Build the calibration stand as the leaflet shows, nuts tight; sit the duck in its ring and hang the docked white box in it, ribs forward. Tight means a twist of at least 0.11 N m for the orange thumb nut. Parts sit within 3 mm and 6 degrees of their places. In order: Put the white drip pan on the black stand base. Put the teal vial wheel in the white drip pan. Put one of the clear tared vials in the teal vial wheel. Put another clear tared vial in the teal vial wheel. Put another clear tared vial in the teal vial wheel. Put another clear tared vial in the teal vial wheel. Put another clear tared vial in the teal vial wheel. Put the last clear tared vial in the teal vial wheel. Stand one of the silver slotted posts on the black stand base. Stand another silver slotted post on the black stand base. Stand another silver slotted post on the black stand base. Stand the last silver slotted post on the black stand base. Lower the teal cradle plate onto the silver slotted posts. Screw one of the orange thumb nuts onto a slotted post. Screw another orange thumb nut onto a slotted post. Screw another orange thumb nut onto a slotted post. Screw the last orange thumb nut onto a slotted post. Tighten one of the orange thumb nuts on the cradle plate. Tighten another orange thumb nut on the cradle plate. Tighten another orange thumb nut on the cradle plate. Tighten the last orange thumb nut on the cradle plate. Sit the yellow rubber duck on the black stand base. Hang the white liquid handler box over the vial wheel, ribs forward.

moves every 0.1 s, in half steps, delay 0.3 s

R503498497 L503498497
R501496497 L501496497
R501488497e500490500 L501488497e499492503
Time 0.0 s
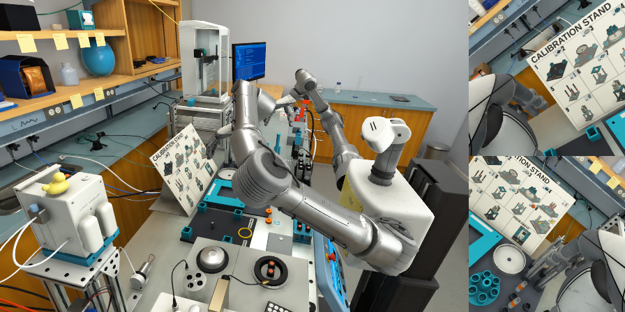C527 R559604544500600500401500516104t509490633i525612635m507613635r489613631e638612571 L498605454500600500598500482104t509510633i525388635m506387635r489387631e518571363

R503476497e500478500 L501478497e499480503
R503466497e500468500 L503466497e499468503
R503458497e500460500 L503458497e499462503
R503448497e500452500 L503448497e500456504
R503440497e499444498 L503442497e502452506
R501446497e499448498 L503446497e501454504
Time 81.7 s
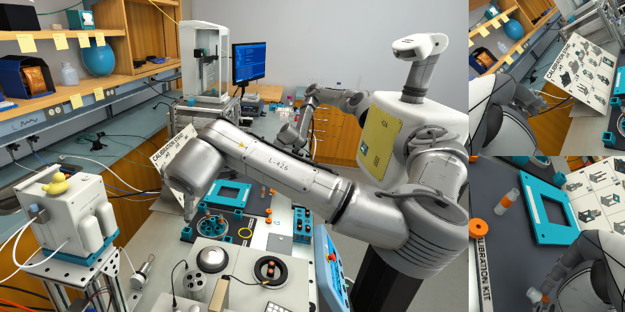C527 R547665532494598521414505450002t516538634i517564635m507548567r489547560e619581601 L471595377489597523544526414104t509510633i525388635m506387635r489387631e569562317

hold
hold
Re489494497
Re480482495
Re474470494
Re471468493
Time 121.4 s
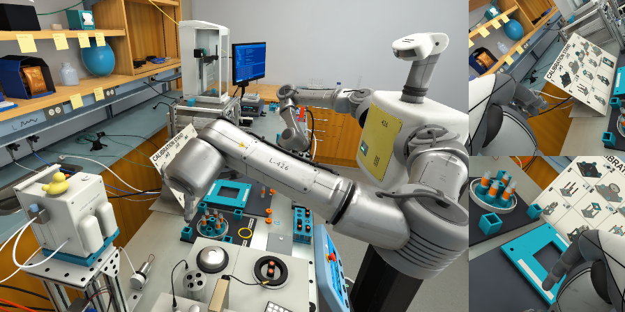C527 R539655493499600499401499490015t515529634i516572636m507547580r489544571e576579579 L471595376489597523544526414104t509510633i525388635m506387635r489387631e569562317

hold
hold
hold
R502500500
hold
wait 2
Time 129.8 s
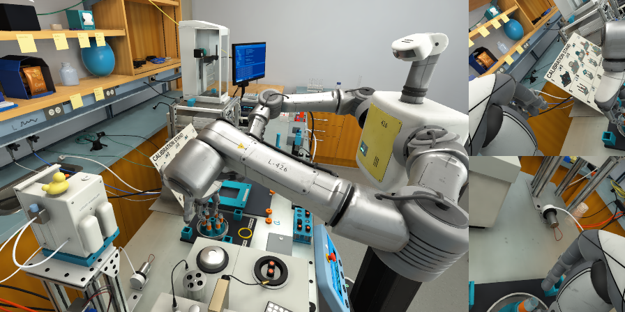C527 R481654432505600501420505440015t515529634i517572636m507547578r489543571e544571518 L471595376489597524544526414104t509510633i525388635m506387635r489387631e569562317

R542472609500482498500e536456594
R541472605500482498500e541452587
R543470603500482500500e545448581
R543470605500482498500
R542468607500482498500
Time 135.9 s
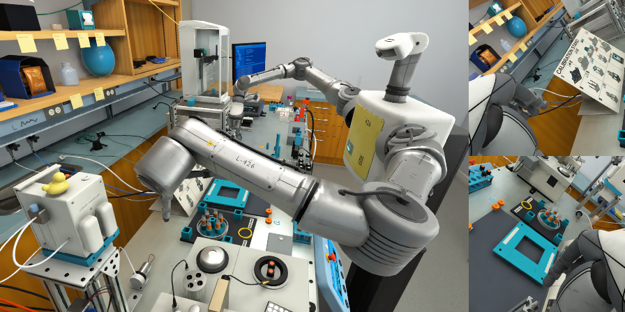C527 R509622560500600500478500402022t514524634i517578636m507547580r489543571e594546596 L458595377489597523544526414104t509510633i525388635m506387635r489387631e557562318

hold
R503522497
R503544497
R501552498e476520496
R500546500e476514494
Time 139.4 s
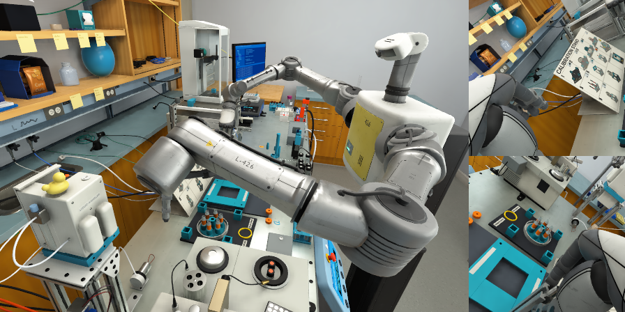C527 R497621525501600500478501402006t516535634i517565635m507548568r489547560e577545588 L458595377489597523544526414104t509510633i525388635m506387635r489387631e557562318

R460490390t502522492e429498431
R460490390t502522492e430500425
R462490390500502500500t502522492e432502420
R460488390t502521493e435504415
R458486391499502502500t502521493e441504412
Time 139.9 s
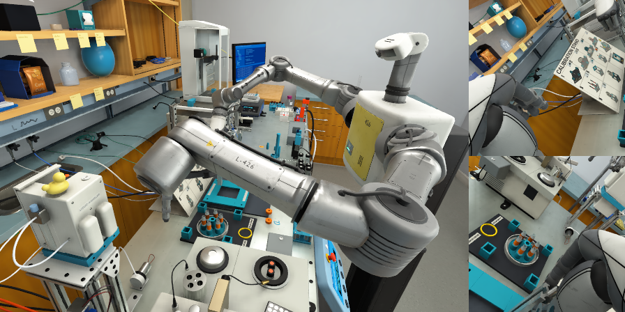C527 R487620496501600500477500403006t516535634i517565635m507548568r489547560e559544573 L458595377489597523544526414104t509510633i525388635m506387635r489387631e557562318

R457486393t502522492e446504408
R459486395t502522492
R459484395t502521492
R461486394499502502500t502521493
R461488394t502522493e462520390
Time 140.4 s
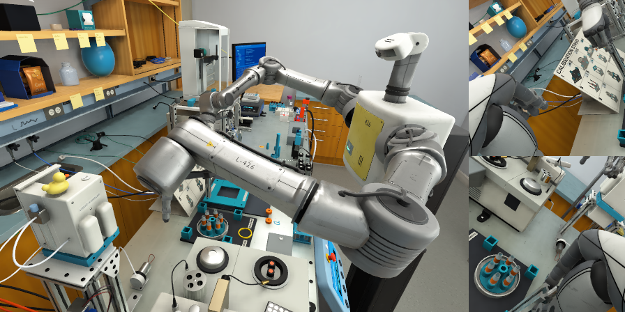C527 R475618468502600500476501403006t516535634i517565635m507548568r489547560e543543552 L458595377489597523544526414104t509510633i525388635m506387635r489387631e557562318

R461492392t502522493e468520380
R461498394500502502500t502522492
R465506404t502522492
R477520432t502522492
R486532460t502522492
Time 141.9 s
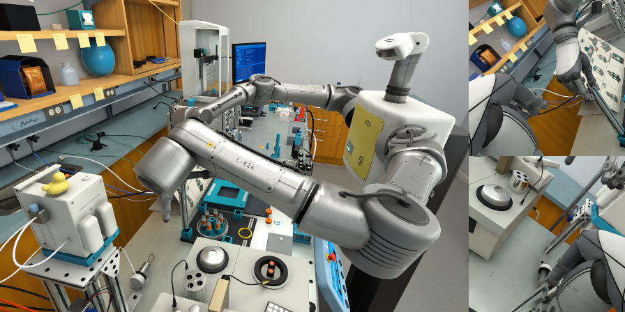C527 R459621427501600500475500403006t516535634i517565635m507548568r489547560e530555506 L458595377489597523544526414104t509510633i525388635m506387635r489387631e557562318

Rt501522492
Rt501522492i504478492
R506500500t501522492
R506506499t501522492
R506510499500502500500t501522492
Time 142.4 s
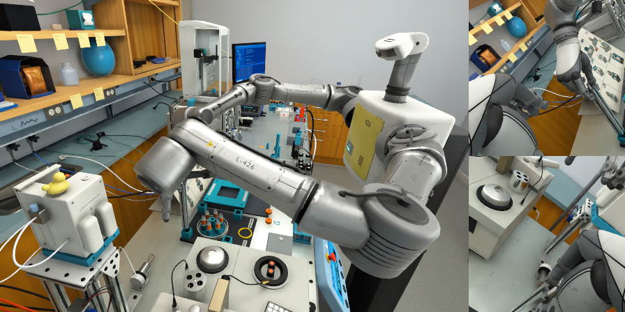C527 R459621427501600500475500403006t516535634i517565635m507548568r489547560e531555507 L458595377489597523544526414104t509510633i525388635m506387635r489387631e557562318

R506512499t501522492
R506510500t501522492
R505510503t501522492
R503508503t501522492
Rt501522492
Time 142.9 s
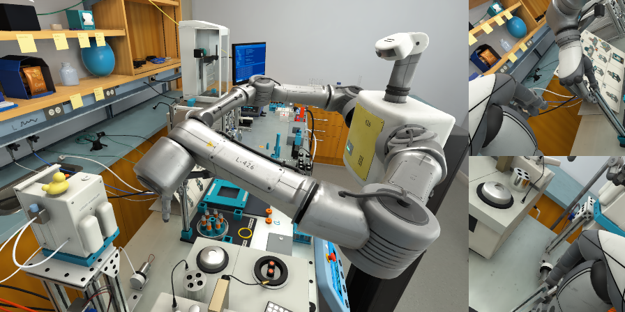C527 R459623426501600500474501403006t516535634i517565636m507548568r489547560e530556506 L458595377489597523544526414104t509510633i525388635m506387635r489387631e557562318

R505498503t501522492
Rt501522492
Rt501522492
Rt501522492
Rt501522492
Rt501522492
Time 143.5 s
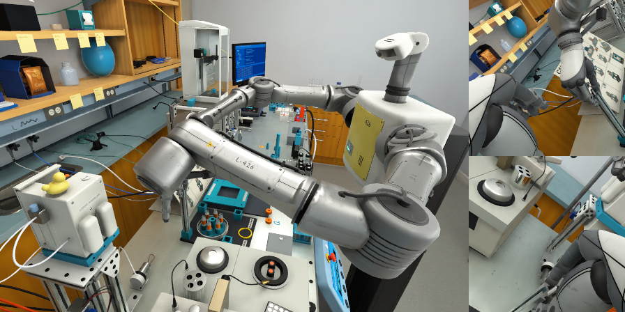C527 R460625426501600500474500403006t516535634i517565636m507548568r489547560e530557506 L458595377489597523544526414104t509510633i525388635m506387635r489387631e557562318

R505496505t501522492
Rt501522492
Rt501522492
Rt501522492
R504498501t501522492e503504487
R505506503t501522492e499512486
R503514505498500500500t501522492e498520490
R503520505t501522492e500522492
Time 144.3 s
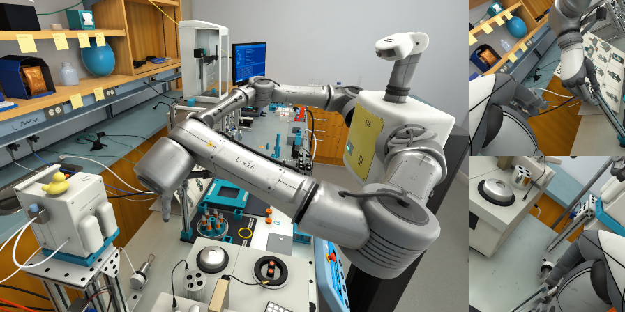C527 R460625426501600500474500403006t516535634i517565636m507548568r489547560e530557507 L458595377489597523544526414104t509510633i525388635m506387635r489387631e557562318

R504520507498500500500t501522492
R505520505498500500500t501522492
R505518505498500500500t501522492
R505510503t501522492
Rt501522492
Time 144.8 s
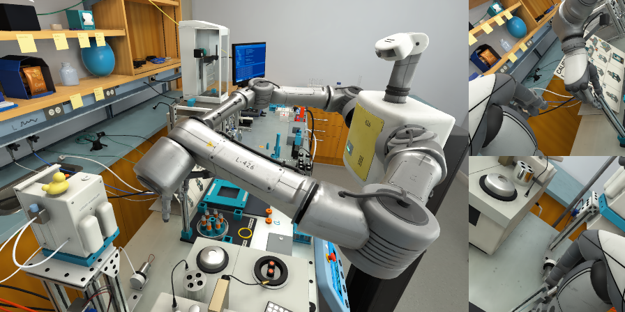C527 R460630427501600499474499403006t516535634i517565636m507548568r489547560e530559507 L458595377489597523544526414104t509510633i525388635m506387635r489387631e557562318

Rt501521492
Rt501521492
Rt501516495i503483494
Rt500506499i501494499
Rt500500501i500501500
Rt500500499
Rt500500499i499501499
hold
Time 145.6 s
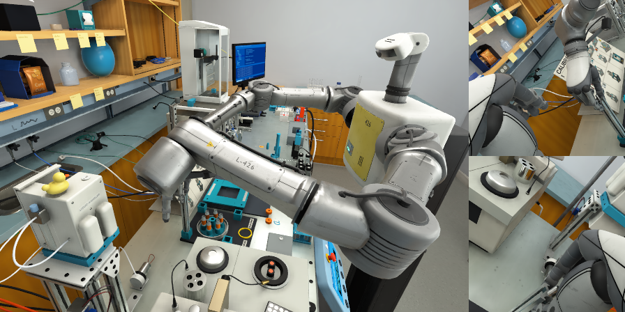C527 R460632427501600498474498403007t516534634i517566636m507548568r489547560e530561507 L458595377489597523544526414104t509510633i525388635m506387635r489387631e557562318

R505498503t500498500i500503500
Rt499494500i500507500m500499503r500498503
Rt499491500i500510500m500500505r500497507
Rm500497506r500497507
Rm500499508r500499506
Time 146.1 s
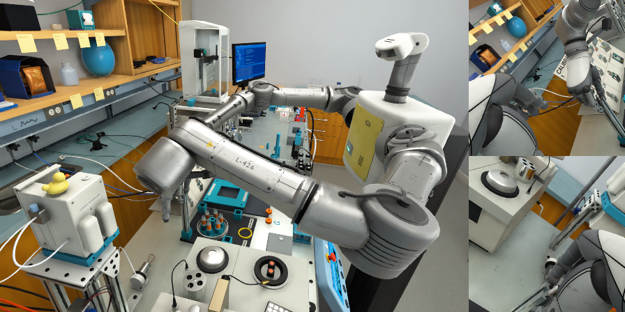C527 R460632427501600498474499403011t515532634i517569636m507548568r489547560e530561507 L458595377489597523544526414104t509510633i525388635m506387635r489387631e557562318

Rt500499500m500500507r500500504
R503492503r500500503
R502470501
R505444505
R509428520e504462516
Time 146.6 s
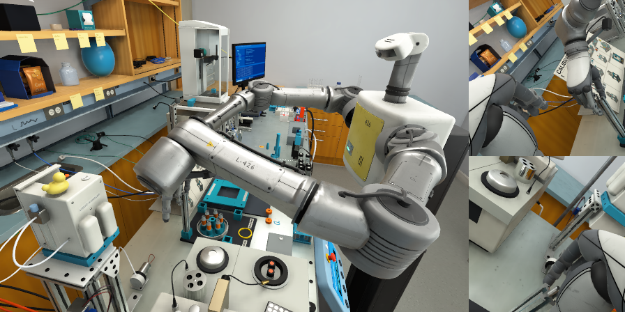C527 R460632427501600498474499403023t514523634i517578636m507547579r489544570e530561508 L458595377489597523544526414104t509510633i525388635m506387635r489387631e557562318

R515426542e504454534
R521444575m500500501e509462568
R527466600e515474591
R531488616e519486600
R533500615e524494597
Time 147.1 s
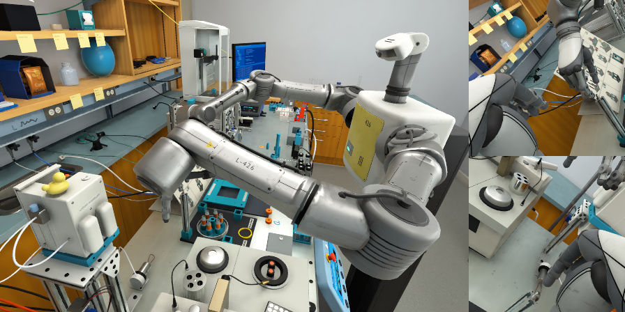C527 R461618432501600498474498403023t514523634i517578636m507547580r489544571e531552513 L458595377489597524544526414104t509510633i525388635m506387635r489387631e557562318

R533510615500498498500e527500592
R533514615
R533512615
R534512617502498500500e537512581
R534512619e542506576
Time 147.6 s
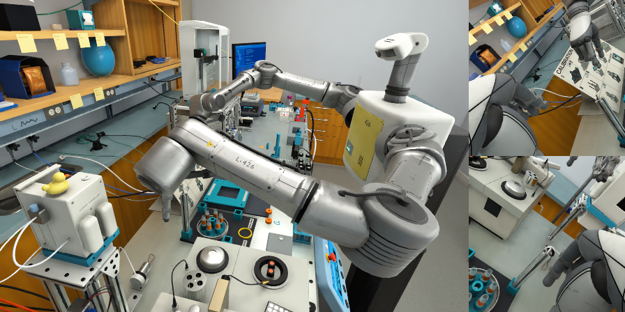C527 R468617461500600498474498403023t514523634i517578636m507547580r489544571e537546539 L458595377489597523544526414104t509510633i525388635m506387635r489387631e557562318

R534510619e543512574
R534510619e547514571
R534508617501498498500e547514564
R533502615e548512558
R531496614e546510552
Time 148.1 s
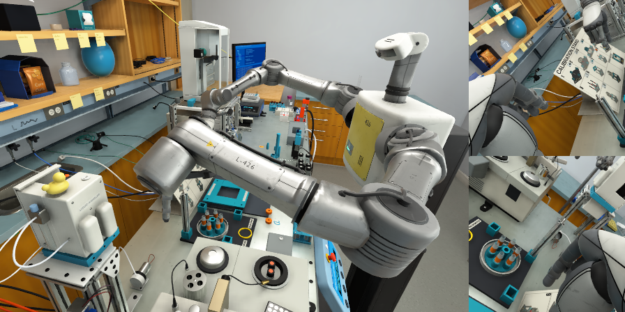C527 R476619490500600498475498403023t514523634i517578636m507547580r489544571e549546562 L458595377489597523544526414104t509510633i525388635m506387635r489387631e557562318

R529496616e547510548
R527494617e546506542
R529494616
R529492614502498500500
R531494616
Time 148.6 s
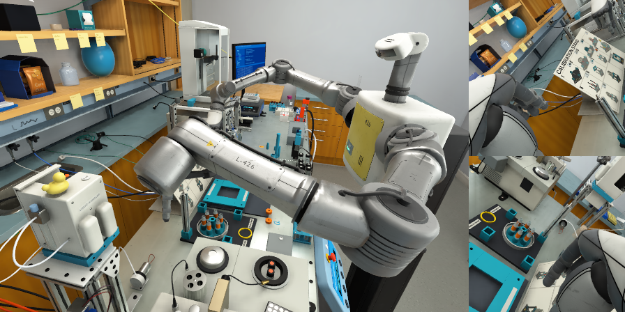C527 R484619519500600499476499403023t514523634i517578636m507547580r489544571e563548578 L458595377489597523544526414104t509510633i525388635m506387635r489387631e557562318

R531494616e537504526
R530496612e530502519
R529500606e525508516
R522512581501498498500e510512508
R515522552
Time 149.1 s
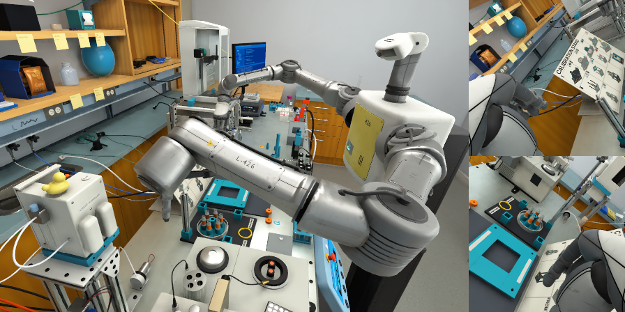C527 R491618549500600499477499403023t514523634i517578636m507547580r489544571e577549589 L458595377489597523544526414104t509510633i525388635m506387635r489387631e557562318

R508518523
R504508507
hold
hold
hold
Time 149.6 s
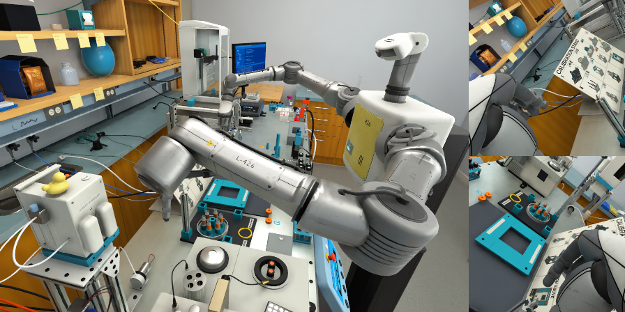C527 R494621564501600499478499403023t514523634i517578636m507547580r489544571e581550592 L458595377489597523544526414104t509510633i525388635m506387635r489387631e557562318

hold
R501498498
hold
R501498496
hold
hold
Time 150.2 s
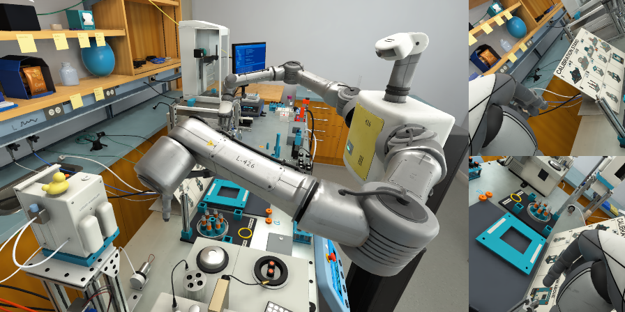C527 R495621564501600500478500403023t514523634i517578636m507547580r489544571e581551592 L458595377489597523544526414104t509510633i525388635m506387635r489387631e557562318

hold
R505520503500500502500
R507542502
R504554501
R502548500
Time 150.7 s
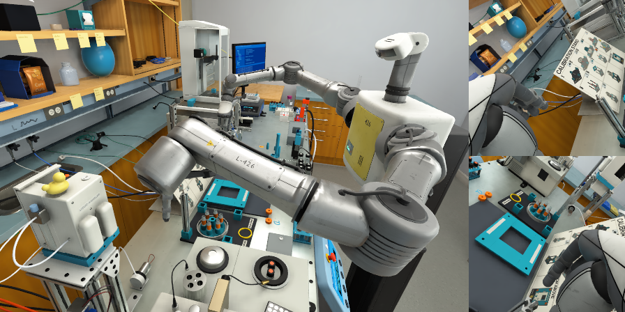C527 R494621563501600500478500403023t514523634i517578636m507547580r489544571e581551592 L458595377489597523544526414104t509510633i525388635m506387635r489387631e557562318

R502528500
R504508499
hold
hold
R502498500
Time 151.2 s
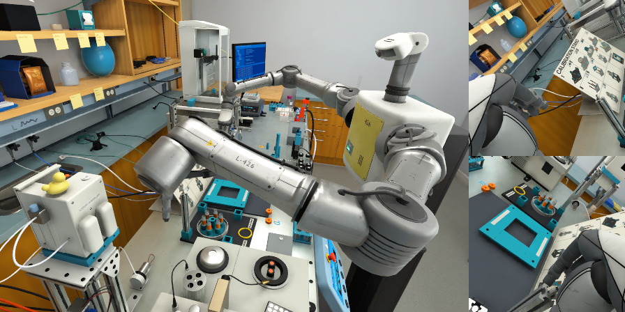C527 R495633564501600500478500403023t514523634i517578636m507547580r489544571e580556592 L458595377489597523544526414104t509510633i525388635m506387635r489387631e557562318

hold
Rt500503500i499496500
Rt501504500i500495500
Rt501504500i500494500
Rt501504500i500494500
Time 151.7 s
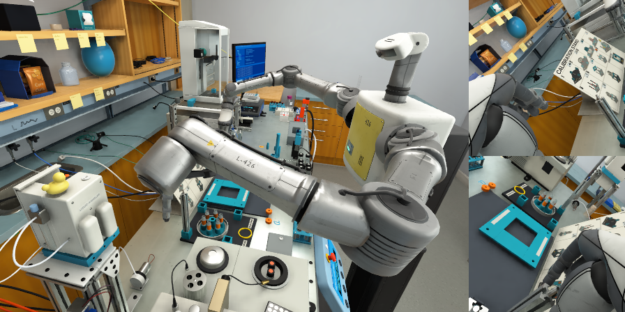C527 R495632564500600500478500403023t514523634i517578636m507547580r489544571e580556592 L459595377489597523544526414104t509510633i525388635m506387635r489387631e557562318

Ri500494500
Rt500503500i500494500
Rt500503500i500494500
Rt501504501i501494500
Rt501504500i501493500
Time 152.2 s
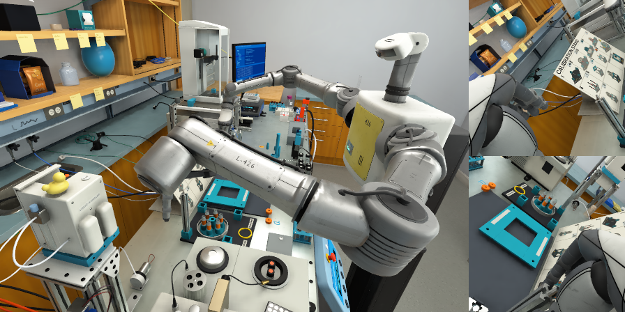C527 R495632564500600500478500403013t515529634i517570636m507547580r489544571e580556592 L459595377489597523544526414104t509510633i525388635m506387635r489387631e557562318

Rt500504499i501494498m500500499
Rt501512496i502487495m500500497r500500498
Rt502521493i503481491m500500496r500500497
R502484500t502522493i503480492r500500497
R502456500t502523493i504479492m500500497r500500497
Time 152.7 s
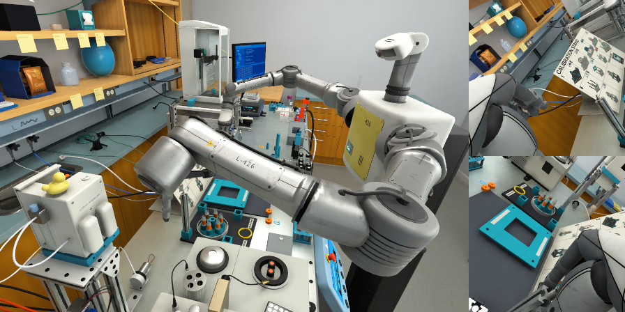C527 R495632564500600500478500403008t515531635i517563636m507547580r489544571e580556592 L458595377489597523544526414104t509510633i525388635m506387635r489387631e557562318

R503436489t502522493m500500497r500500497e501472496
R507430471t502522493m500500497r500500497e503466495
R511442444t502522493m500500497r500501497e500468494
R514460414t502522493m500500497r500501497
R516480393t503522493i501479491m500500497r500501497
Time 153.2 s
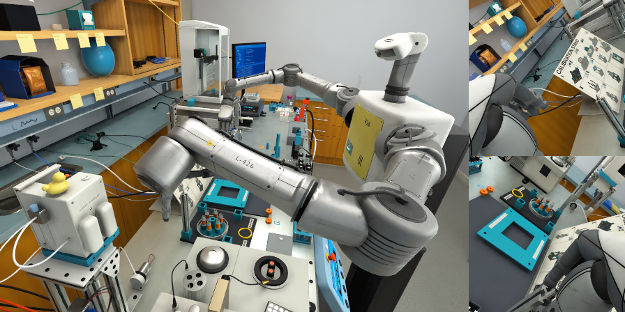C527 R495626563500600500478500403006t516532634i519563636m507547575r489544566e581552592 L458595377489597523544526414104t509510633i525388635m506387635r489387631e557562318

R517490386t503522493m500500497
R517498386e478490485
R519500386t503522493m500501498r500501499e470488481
R521502386e466490478
R518504384498502500500e460492473
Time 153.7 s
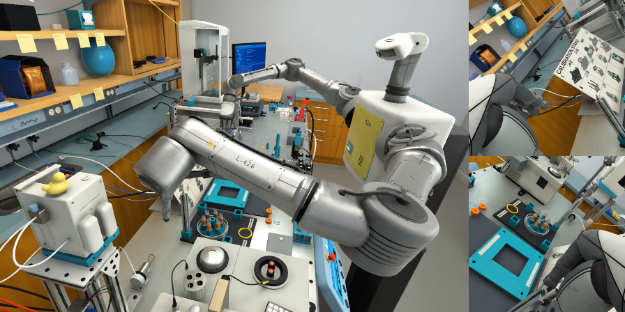C527 R498617542500600501478501403006t516532634i517562636m507547570r489545561e582546591 L458595377489597523544526414104t509510633i525388635m506387635r489387631e557562318

R514502385e455492468
R514500385e449492461
R512498384e443490454
R508498385e439490447
R504496384e437486439
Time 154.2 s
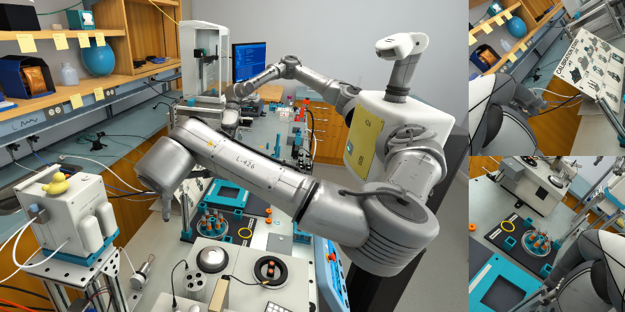C527 R501618512501600500477501403007t516532634i517562636m507548568r489546561e574543585 L459595377489597523544526414104t509510633i525388635m506387635r489387631e557562318

R502494384499502502500
R500492385
R502494384e439488421
R500494386e442488416
R495492388e445492411
